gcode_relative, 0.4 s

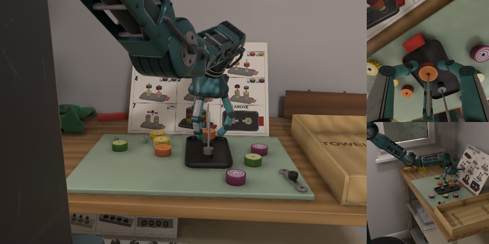R 611 -205 59, 0 0 -100, -87 -50 0, 50, tips 0 -33 153, 29 16 152, -29 17 152. Camera -232 -166 331, 96 3 -28, 3 -100 0

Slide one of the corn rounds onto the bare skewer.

G91 G1 X-0.7 Y0.6 Z3.7 A0.0 B0.0 C0.0 S49.8
